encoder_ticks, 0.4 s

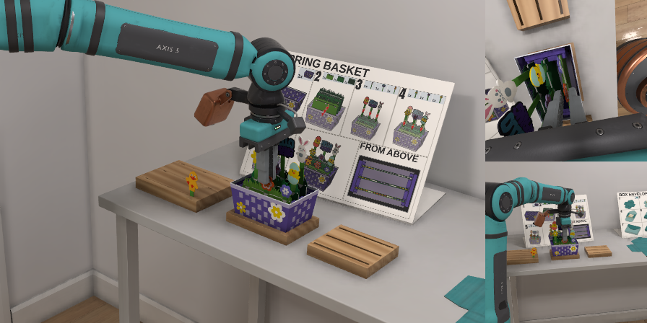R joints 57 3 102 3 73 -125, 411 -522 116, 6 -2 -100, -92 38 -6, 11. Camera -977 -875 735, 89 26 -38, 29 -96 3
2697,2078,3203,2078,2878,624,11

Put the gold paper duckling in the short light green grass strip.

2686,2069,3193,2074,2897,639,9
